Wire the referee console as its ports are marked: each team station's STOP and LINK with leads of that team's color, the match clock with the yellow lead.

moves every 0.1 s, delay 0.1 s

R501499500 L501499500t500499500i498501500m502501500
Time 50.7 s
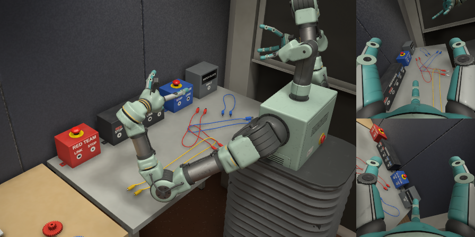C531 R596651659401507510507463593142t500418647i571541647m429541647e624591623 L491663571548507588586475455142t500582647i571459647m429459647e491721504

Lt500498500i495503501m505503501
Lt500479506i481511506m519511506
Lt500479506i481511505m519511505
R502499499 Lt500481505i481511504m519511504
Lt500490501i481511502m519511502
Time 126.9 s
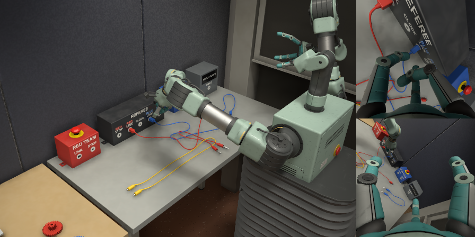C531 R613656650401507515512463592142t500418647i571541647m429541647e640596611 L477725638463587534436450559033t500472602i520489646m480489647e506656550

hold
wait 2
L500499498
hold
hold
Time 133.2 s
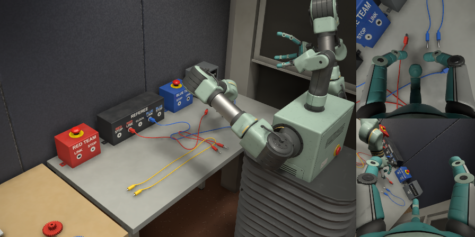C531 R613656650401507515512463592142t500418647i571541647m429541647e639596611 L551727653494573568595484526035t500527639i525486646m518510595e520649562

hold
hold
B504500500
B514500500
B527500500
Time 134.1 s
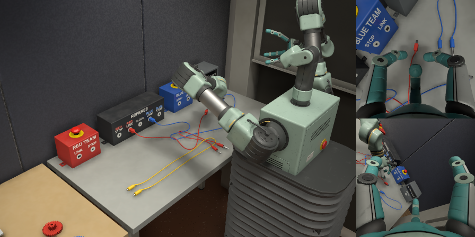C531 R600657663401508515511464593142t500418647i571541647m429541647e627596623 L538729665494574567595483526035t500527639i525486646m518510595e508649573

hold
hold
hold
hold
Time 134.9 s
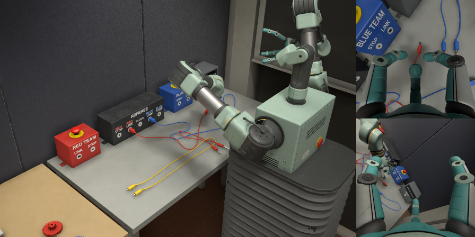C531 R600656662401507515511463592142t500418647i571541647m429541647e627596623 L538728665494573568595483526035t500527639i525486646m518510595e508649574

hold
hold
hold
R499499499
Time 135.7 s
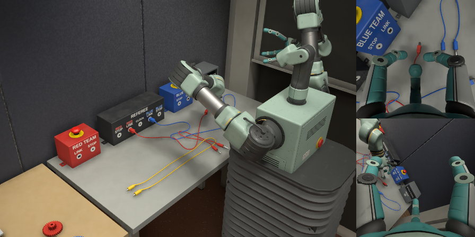C531 R601656661401507515512463592142t500418647i571541647m429541647e627596623 L539727664494573568595483526035t500527639i525486646m518510595e508649574

L500504502
L500511506
L500522512501500500500
L500530516
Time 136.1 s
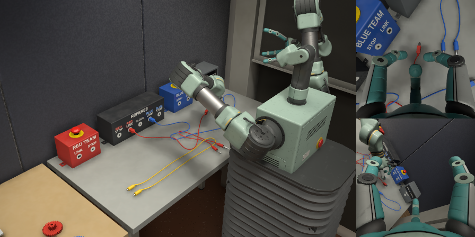C531 R601656661401507515512463592142t500418647i571541647m429541647e627596623 L539730666494573568595483526035t500527639i525486646m518510595e508651576

L500535518502500499500
L500535518
L500533517502500499500
L500529515
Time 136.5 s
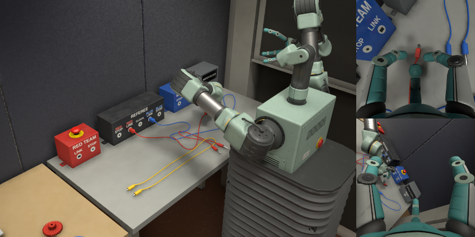C531 R601656662401507515512463592142t500418647i571541647m429541647e627596623 L539741672495572569595482526035t500527639i525486646m518510595e509662580

L501525511
L501520508
L501514505
L501510503
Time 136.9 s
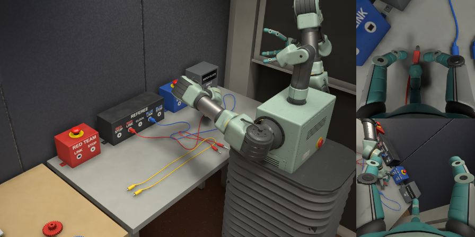C531 R601656662401507515512463592142t500418647i571541647m429541647e627596623 L539748675495572570595482526035t500527639i525486646m518510595e510669583

L500505501
hold
hold
hold
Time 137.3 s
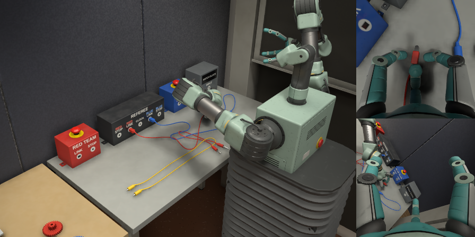C531 R601656661401507515512463592142t500418647i571541647m429541647e627596623 L539750676495572570595482526035t500527639i525486646m518510595e511671584

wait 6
Lt500484499i492504501
Li488507498
Lt500485499i488507497
Lt500494500i487508495
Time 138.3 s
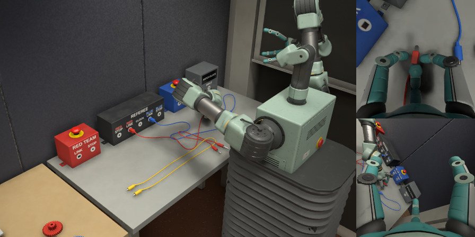C531 R601656662401507515512463592142t500418647i571541647m429541647e627596623 L539750676495572570595482526020t500513639i517490646m518510595e511671584

Lt500496499i487508495
Lt500493496
Lt500491494
hold
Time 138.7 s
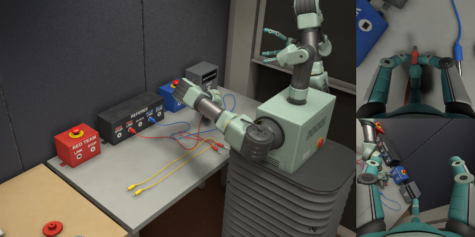C531 R601656661401507515512463592142t500418647i571541647m429541647e627596623 L539750676495571570595482526017t500512640i513490646m518510595e510671584

hold
Lt500490493
hold
hold
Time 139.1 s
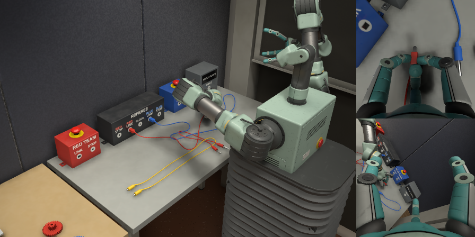C531 R601656662401507515512463592142t500418647i571541647m429541647e627596623 L539750676495571570595482526016t500511639i513489646m518510595e511671584

L499499494
L499497490
L498495483
L497491479
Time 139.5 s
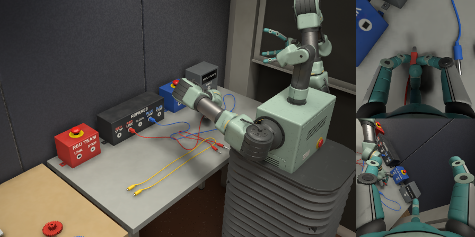C531 R601656662401507515512463592142t500418647i571541647m429541647e627596623 L539750675495572570595482526016t500510638i513488646m518510595e509670582

L497483481e487490487
L496474484501500499500e489483487
L491463485502498496500e485475480
L484455482503496491500e479473472
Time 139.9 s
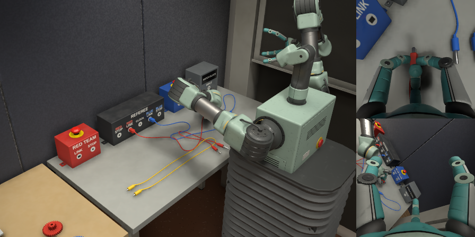C531 R601656661401507515512463592142t500418647i571541647m429541647e627596623 L538745669495571570595481526016t500510638i512487646m518510595e505666578

L474449475505493485500
L466445469507490479500
L460442465508488476500
L457443462508487474500
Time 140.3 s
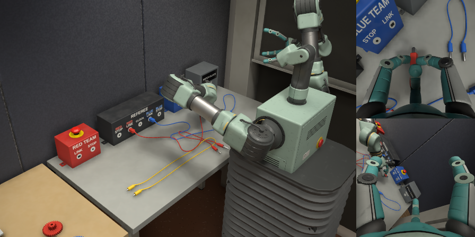C531 R601656662401507515512463592142t500418647i571541647m429541647e627596623 L530730663500568573589466531016t500510638i511487646m518510595e494658563

L454451460509487472500
L452461458510486470500
L448476455511485468500
L445487453511484466500e468540418
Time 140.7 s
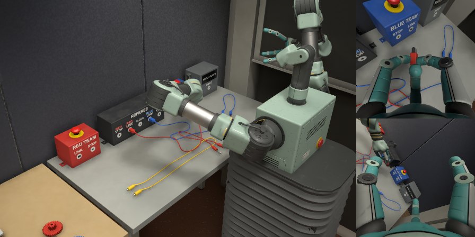C531 R601656661401507515512463592142t500418647i571541647m429541647e627596623 L517715651508559580569439538016t500510638i511487646m518510595e483658540

L443495451511483465500e475544419
L443499450512483465500
L443501450512483465500
L444504450512483465500
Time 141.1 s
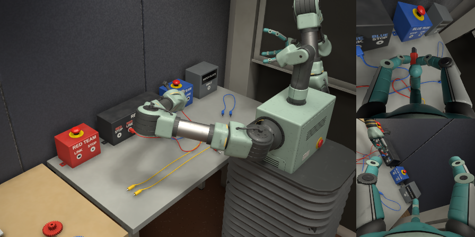C531 R601656661401507515511463592142t500418647i571541647m429541647e627596623 L499713637512546588535415539016t500509638i511487646m518510595e476672515

L443508451512483465500
L443515451512482465500
L443522451512482465500
L445526452511483466500
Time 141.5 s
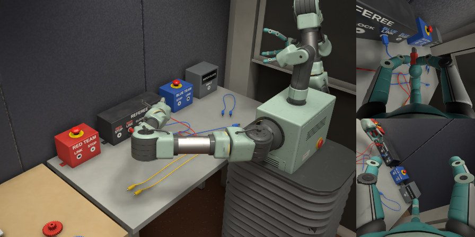C531 R601655661401507515512463592142t500418647i571541647m429541647e627596623 L482715622509530595495405530016t500509638i511487646m518510595e477680497

L453526458510485470500
L463521466508488476500
L477513478505492484500
L488506488503496492500
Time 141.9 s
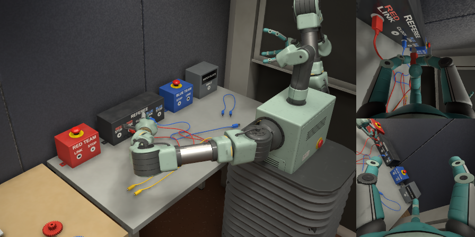C531 R601655661401507515512463592142t500418647i571541647m429541647e627596623 L467723610502518598461409517016t500509638i511487646m518510595e479684488

hold
hold
hold
hold
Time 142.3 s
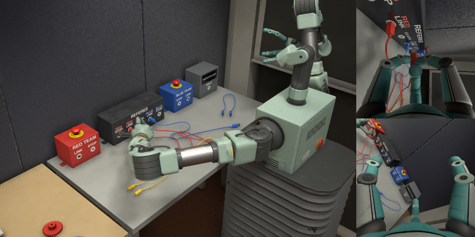C531 R601655661401507515512463592142t500418647i571541647m429541647e627596623 L465724608500516599457411515016t500509638i511487646m518510595e479684488

hold
hold
L502499501
L503499502
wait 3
